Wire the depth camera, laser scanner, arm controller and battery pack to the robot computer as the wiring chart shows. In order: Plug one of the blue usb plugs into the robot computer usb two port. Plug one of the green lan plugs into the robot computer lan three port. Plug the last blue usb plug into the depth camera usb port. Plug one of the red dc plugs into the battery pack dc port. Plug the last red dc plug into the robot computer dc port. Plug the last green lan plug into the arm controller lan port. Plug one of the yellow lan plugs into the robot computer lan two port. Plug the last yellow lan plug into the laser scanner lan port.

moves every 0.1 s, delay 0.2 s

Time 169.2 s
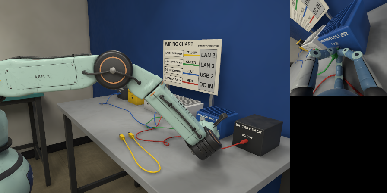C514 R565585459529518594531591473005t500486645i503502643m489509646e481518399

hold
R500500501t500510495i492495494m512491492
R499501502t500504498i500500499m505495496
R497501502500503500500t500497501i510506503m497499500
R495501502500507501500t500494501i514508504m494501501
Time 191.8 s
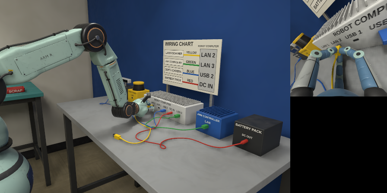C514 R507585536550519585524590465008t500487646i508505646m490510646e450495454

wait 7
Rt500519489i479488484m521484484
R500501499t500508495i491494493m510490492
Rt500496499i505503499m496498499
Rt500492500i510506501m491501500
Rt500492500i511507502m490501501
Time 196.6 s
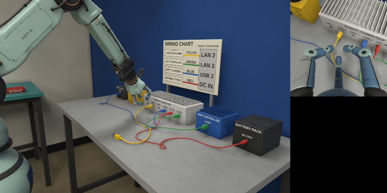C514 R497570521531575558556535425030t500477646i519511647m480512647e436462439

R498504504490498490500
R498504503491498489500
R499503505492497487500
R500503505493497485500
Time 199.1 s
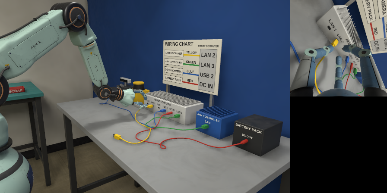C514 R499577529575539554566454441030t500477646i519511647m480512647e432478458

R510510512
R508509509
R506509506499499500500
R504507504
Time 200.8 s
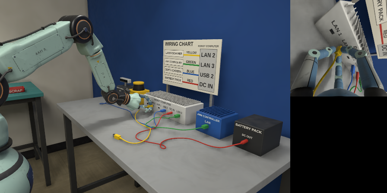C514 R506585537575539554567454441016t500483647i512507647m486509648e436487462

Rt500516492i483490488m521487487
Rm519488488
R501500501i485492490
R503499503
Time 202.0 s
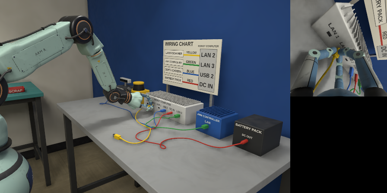C514 R508584539575539554566454441007t500485645i505503643m489509646e436488462

R505502504
R505502504i486492491m521478482
R506502504
hold
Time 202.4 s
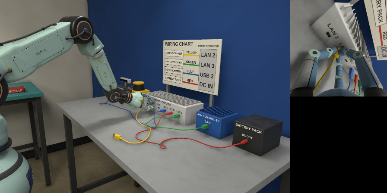C514 R508584539575539554566454441007t500485645i505503643m489509646e436488462

R506503505t499520489i487493492m521477482
hold
R506503505t500519490i483490486m525484482
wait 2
R501502501
R500503500
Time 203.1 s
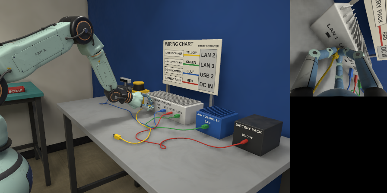C514 R509583539575539554566454441006t500486645i504503642m489509646e437488462

R500503500
R499503499
hold
hold
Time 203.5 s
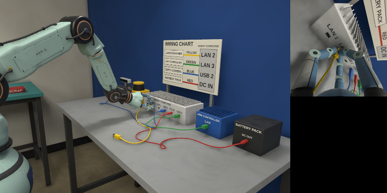C514 R509583539575539554566454441006t500486645i504503642m490510646e436488462

R500500500500500500500
hold
hold
hold
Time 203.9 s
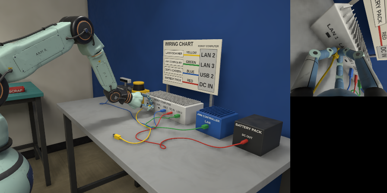C514 R508583539575539554566454441006t500486645i504503642m490510646e436488462

Rt500516492i485491489m520484486
R499501499t500507497i494496496m509493495
R498502499t500499500i501500500m499500500
Rt500497500i502501500m498501500
R499502499t500496500i504502500m496502500
Rt500496500
Rt500498500
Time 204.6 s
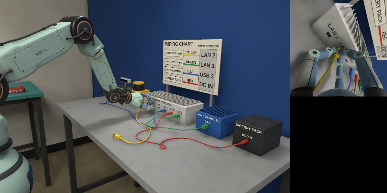C514 R508584539575539554566454441011t500484646i506504643m489512646e436488462

Rt500501500
hold
R499498499t500499500i505503502m498499500
R498495499i507504503m497499500
R495489497i508504503m497498500
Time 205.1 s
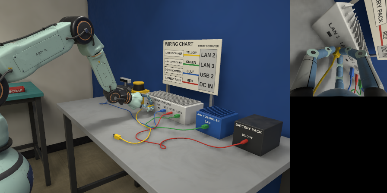C514 R508584539575539554566454441016t500482646i508506643m486513646e436488462

R492483494t500499501
R485476489t500499501i504502501
R476470484m499500500
R472471477498497499500
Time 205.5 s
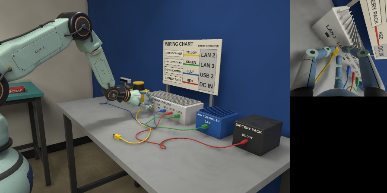C514 R506579537575539554566454441024t500480646i516510646m483511646e435484460

R473478472497492497500
R480487468496486496500
R488494464495482496500
R491498459495480496500
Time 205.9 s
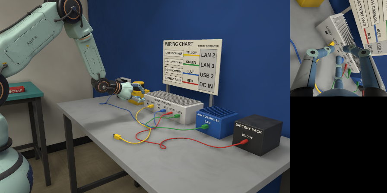C514 R494568528572538558569451446026t500479647i518511646m482511646e429469452

R492499456496481498500
R493501452496482500500
R495503449496483501500
R497504447497484502500
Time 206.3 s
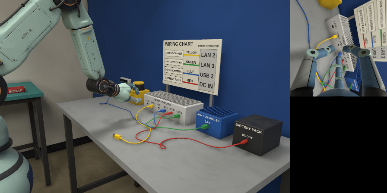C514 R489566511556539573577444470027t500479647i518511646m482511646e433461439

R499505446498485504500
R499507445497485505500
R498508444497484504500
R499509446497484504500
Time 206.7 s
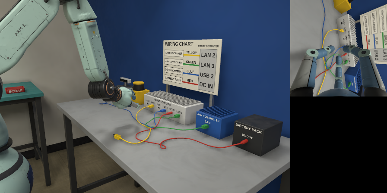C514 R487567489537544582584446491027t500479647i518511646m482511646e440457424

R501510450496483505500
R501511455494480504500
R500512458493477502500
R499513463491474501500
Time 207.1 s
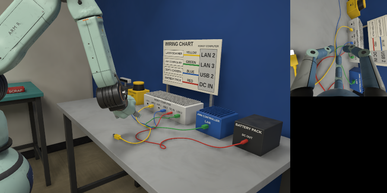C514 R486571466514549586586451514027t500479647i518511646m482511646e447458410

R499513468489471500500
R499511477488472500500
R499509486489476499500
R499507492491481499500
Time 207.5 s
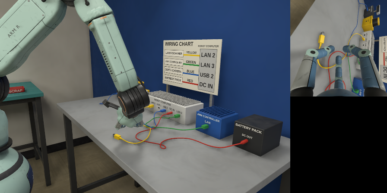C514 R484576449482560578574456551027t500479647i518511646m482511646e454463402

R499505496494486499500
R500503499496491499500
R500502500497494499500
hold
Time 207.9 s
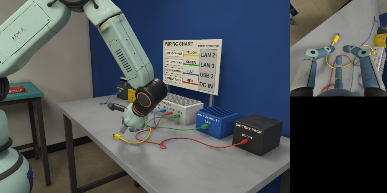C514 R483579445462569562555463575027t500479647i518511646m482511646e456466405

hold
hold
R497502503
R493505507
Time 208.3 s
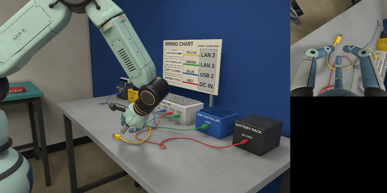C514 R483580445460571558551465579027t500479647i518511646m482511646e456466406

R489508511500499500500
R487510513
R487512513
R488514512500499500500
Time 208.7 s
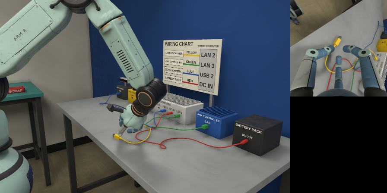C514 R480582447459571557550465579027t500479647i518511646m482511646e456466408

R491513509
R493512506
R495509504
R497506502
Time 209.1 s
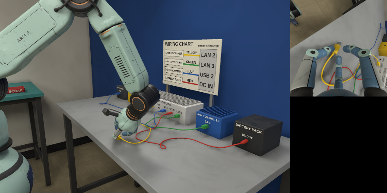C514 R475588452458571557549465580027t500479647i518511646m482511646e457469411

hold
R500501500
Rt500498500
hold
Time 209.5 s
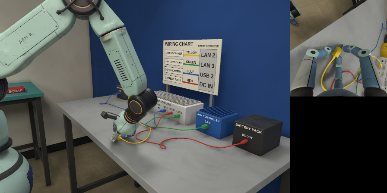C514 R473590453458571557550465580026t500480646i518511646m482511646e458470412

Rt500503500i497498500m504497500
Rt500503501
Rt500503501i496498500m504497500
Rt500504500i496498500m504498500
Rt500501500i496498500m502499500
Rt500499500i496497500m500500499
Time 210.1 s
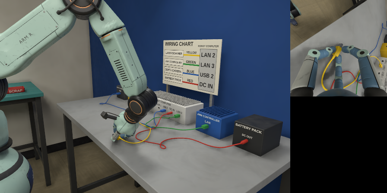C514 R473591453458571557550465580018t500483647i515509646m485509647e458470412

Rt500499500i496497500m500500499
Ri496497500
Ri496498500
Ri496498500
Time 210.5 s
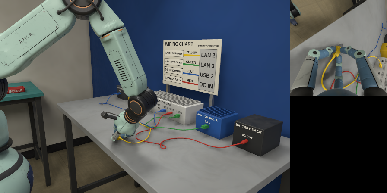C514 R473591454458571557550465580015t500483647i510506647m485509647e458470412

Rt500503499i497498498m503498499
Rt500506497i493496495m507495496
hold
Rt500505498m506496497
Rt500506498i493496496m506496497
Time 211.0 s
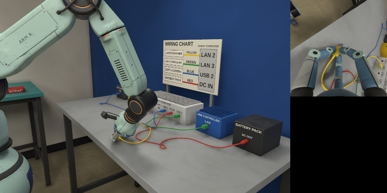C514 R473590454458571557550465579012t500484646i509505647m486508646e458470412

Rt500507497i492495495m507495496
Ri491495495m508494496
R500497500t500508496i490494494m509493495
R500492500
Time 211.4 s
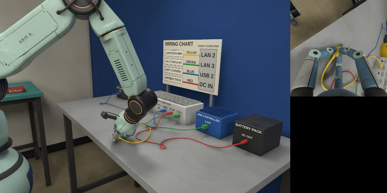C514 R473590454458571557550465579010t500485646i508505646m487509646e458470412

R501484500t500506497i496497498m507494496
R501477501t500505498i503501502m504494497
R500474501i503502502
R499475500
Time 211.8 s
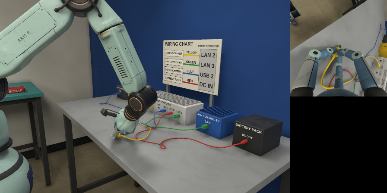C514 R474587453458571557549465580005t500486646i503502643m488509645e456467412

R500482499
R500489500t500504498i498499499m502495498
R501495501t500503499i499499500m500496499
hold
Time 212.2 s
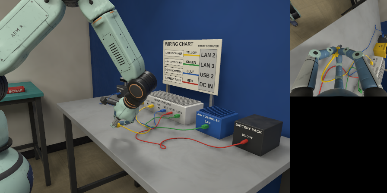C514 R473576453459571557550465580008t500486646i505503645m488509645e450461410

R500500500
Rm502496499
hold
R500497502501504501500
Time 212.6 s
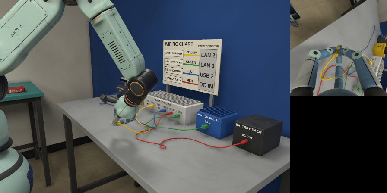C514 R474575454458571557549465580008t500485646i504502645m487508646e449460410

R499493505501508503500
R498488510502514505500
R498485516503519508500
R497483523504522511500
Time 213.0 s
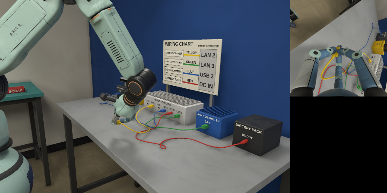C514 R474574455460570560555466576008t500485646i504502645m486508646e448459410

R496483531505524513500t500504498i499500499m504495497
R495484541506525515500i498499499m505495497
R494487549506524517500t500505497i497499498m506494496
R495491555506521518500t500506497i497498498m507494496
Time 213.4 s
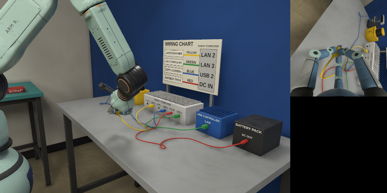C514 R473566465472561574581473552008t500485646i504502644m486508646e443455411

R494495560507519519500t500507497i496498498m508493496
R494498562507518519500i496498498
R494500563506516518500
R494503562506515518500m507493495
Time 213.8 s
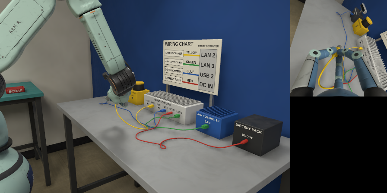C514 R470562489484548586597495522006t500486646i503502643m487508645e441456419

R495506561506515518500
R495510561506514519500
R495512560507514519500
R496514560507515519500
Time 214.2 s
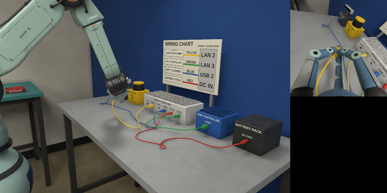C514 R468563517492538592598522499005t500486646i502501643m488508645e440462433

R497514560507516520500
R499515559508517521500
R500517558508518522500
R502519553508518522500
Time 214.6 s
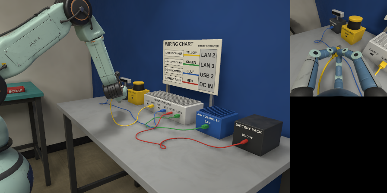C514 R467568543503528596585550483005t500486646i502501643m488508645e439474449

R503521546509517522500
R503520535509516520500
R502517525507514516500
R501512517505510512500
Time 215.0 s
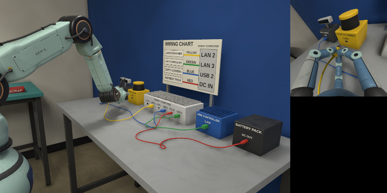C514 R468576566519520596557578472005t500486646i502501643m488508645e435490464

R501509512504507509500i497498498m506492496
R501507507503505506500t500506497i499499499m505493497
R500504503502503503500t500505497i501500500m503494498
hold
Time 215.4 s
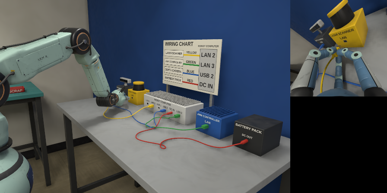C514 R469581574531517594535589472005t500486646i502501643m488508645e431499470

R500500501
hold
hold
R502501501499501500500
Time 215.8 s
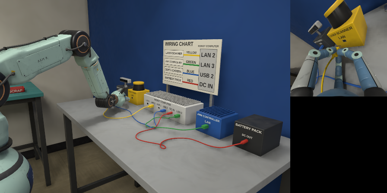C514 R470582575533517593532591473006t500485646i503502643m487508646e430500471

R505501503499502500500
R507502505
R508502506499502500500
R508502505499503499500
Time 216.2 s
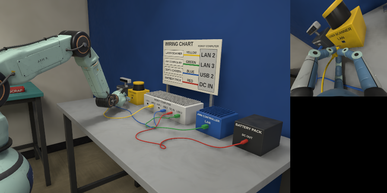C514 R471583576534517592531591471006t500485646i503502643m487508646e430501472

R506502504499503499500
R505502503
R504501502
R504500502
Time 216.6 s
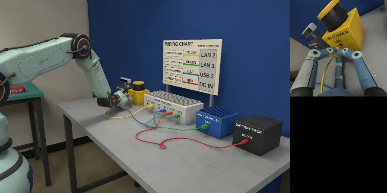C514 R474584578537518591531590469006t500485646i503502643m487508646e430503472

R503500502
R502501502
R501503502
R502503502
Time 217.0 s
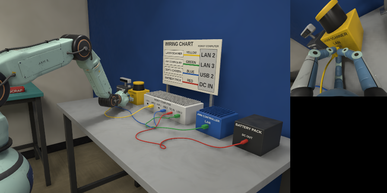C514 R476584579538518591531590469006t500485646i503502643m487508646e431504473

R502502502i499500499m505494497
Rt500506498i498499499
Ri497498498m507493496
Rt500507497m507492495
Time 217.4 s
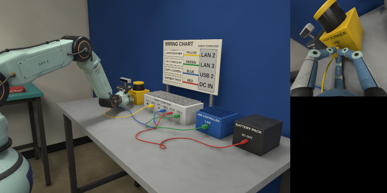C514 R476585579537518591531590469006t500486645i503501643m487508646e431505473

R501501501
Rt500508496i495498497m508491494
R503501503t499511495i492496494m511489492
R504500503i491495494m512489492
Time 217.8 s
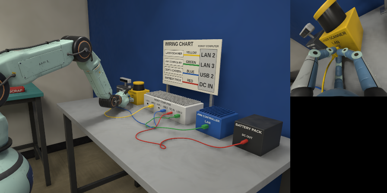C514 R476585579537518591531590469005t500486646i502501643m488508645e431505473

R503501503
R503501503
R502501503m512488492
Rt499512494i492496495
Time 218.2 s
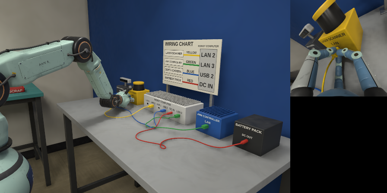C514 R477585580538518591531590469005t500486645i502501642m488507645e431506473

R501501503
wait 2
R500501501t500506498i496498498m506494497
R500501502t500500501i499500500m501500500
R498501503500502501500t500498500i502501500m498501500
